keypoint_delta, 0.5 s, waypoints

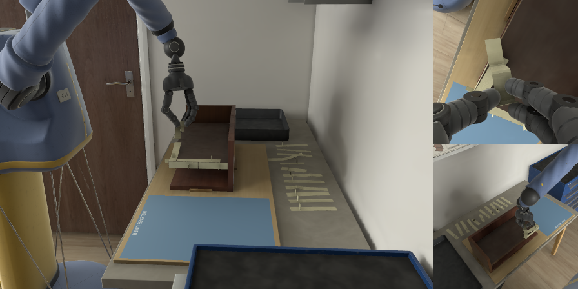R -129 424 1408, 9 97 -23, 93 0 37, 7, tips 0 -18 175, 15 8 179, -15 14 177. Base. Camera 649, 0 34 94, 100 0 0

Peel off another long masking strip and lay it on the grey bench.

R496524522506501504496501500t500502500i500495498m500500500 B500500500
